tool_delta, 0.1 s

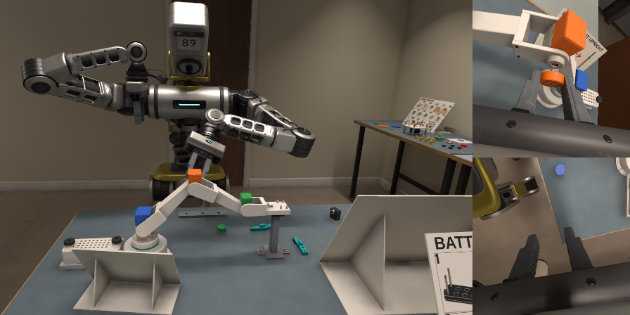R -310 186 1027, 0 100 0, 8 0 -100, 35. L -101 300 824, -18 60 -78, -90 -42 -12, 29. Base. Camera 513, 1 28 96, 100 -4 0

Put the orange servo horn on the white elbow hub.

R500500500 L501500502499500501471 B500500500
